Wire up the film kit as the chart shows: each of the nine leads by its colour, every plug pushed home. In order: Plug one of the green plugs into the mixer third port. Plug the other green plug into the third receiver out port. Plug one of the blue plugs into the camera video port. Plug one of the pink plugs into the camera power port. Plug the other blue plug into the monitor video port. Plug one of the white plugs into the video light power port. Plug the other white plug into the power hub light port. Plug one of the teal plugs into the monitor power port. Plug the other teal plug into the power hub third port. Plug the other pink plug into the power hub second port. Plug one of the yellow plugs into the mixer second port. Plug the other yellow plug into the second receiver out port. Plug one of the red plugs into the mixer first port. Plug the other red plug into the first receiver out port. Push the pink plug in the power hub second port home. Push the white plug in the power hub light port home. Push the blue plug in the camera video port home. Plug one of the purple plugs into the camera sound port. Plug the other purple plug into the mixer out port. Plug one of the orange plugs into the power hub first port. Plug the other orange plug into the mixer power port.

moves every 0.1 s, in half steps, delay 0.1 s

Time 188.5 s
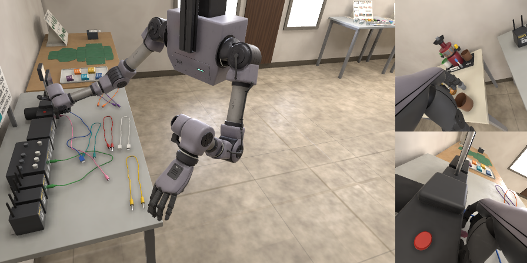C535 R316718581483598488490511599010t516529608i523565609m505544574r489540566l473538559e407651580 L484661389500600500567500574096t515512623i526394624m505394625r484394622l460398603e537663456

R506476510495504512500i500504502
R508466505494502517500i500502501
R516458500493494516500i500497499
R524454493493482511500i500495498
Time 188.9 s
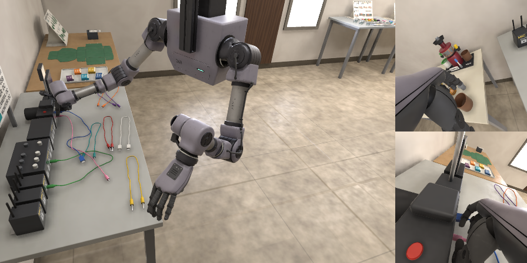C535 R317711583472595485491513599012t516529608i523569612m505544574r489540566l473538559e411652593 L484661389500600500567500574096t515512623i526394624m505394625r484394622l460398603e537663456

R535456477496472505500
R541466464500470500500
R529480471502480499500
hold
